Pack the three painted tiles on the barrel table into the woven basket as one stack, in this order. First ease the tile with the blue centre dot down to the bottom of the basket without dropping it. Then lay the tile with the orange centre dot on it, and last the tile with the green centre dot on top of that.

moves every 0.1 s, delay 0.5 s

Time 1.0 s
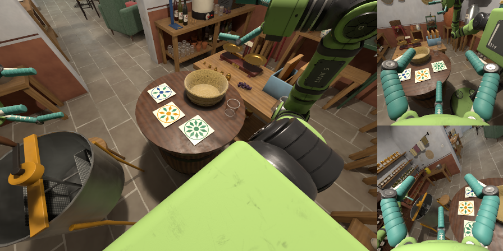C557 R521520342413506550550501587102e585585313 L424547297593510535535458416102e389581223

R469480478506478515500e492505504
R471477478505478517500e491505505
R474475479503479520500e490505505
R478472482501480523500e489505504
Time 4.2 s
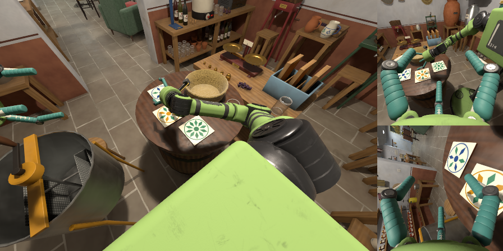C557 R471610365460549577587548514102e563595320 L424547297593510535535458416102e389581223

R500500500
hold
hold
R499505502
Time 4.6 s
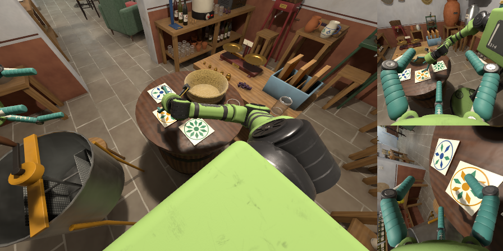C557 R473614363464555576590542513102e563595320 L424547297593510535535458416102e389581223

R498511504
R496523507
R494533511499500500500
R493540513
R493541513
R495533510
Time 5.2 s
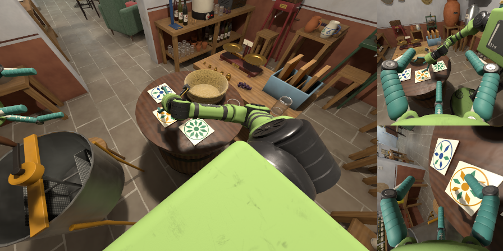C557 R473616364464555576590542512102e562595320 L424547297593510535535458416102e389581223

R496524507
R498512504
R499506501
R500501500
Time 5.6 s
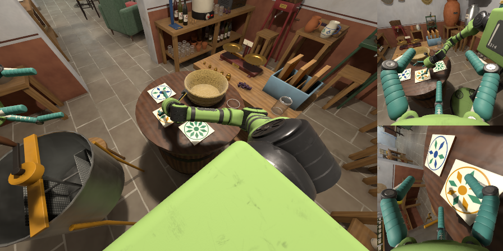C557 R471628368464555575590542512102e561598318 L424547297593510535536458416102e389581223

hold
hold
R500501500
R499507499
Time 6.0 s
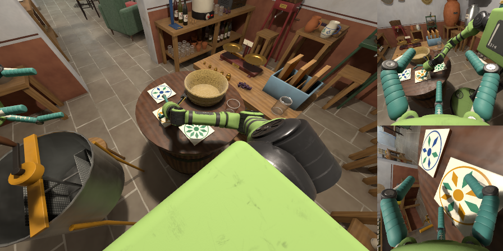C557 R470634370464555575590542512102e559600317 L424547297593510535536458416102e389581223

R498512498
R498513498
R500509499
R503506501
R508508504
R516509510
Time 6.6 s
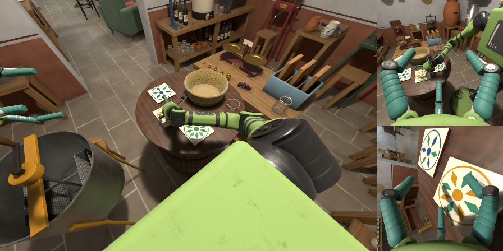C557 R469636370464555575590542512102e559601316 L424547297593510535535458416102e389581223

R525509516
R534509523
R538510525
R537510524
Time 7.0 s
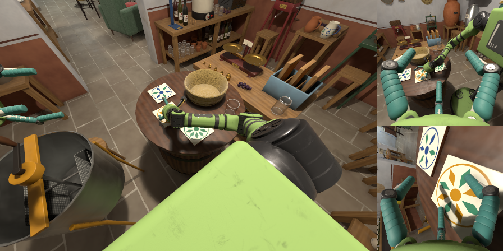C557 R470637370464555575590543513102e559601316 L424547297593510535535459416102e389581223

R534510521
R526510516
R520510512
R514510508
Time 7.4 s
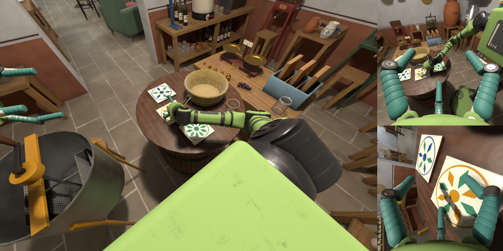C557 R478637376462554575589544513102e567597317 L424547297593509535535459416102e389581223

hold
hold
hold
R502506501
